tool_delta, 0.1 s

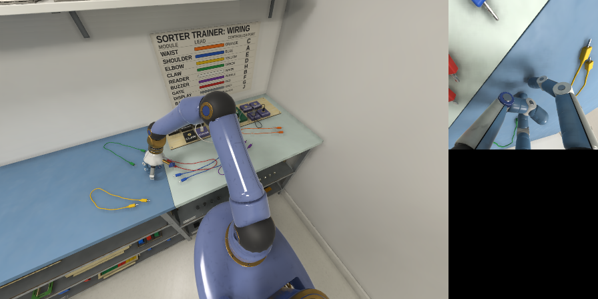R -350 642 381, -33 91 -25, -72 -41 -57, 30, tips 0 28 101, 17 8 145, -20 11 148. Base. Camera 654, 0 77 64, 100 0 0

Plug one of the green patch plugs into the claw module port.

R499499504501500501494t500500499i500500500m506488498 B500500500
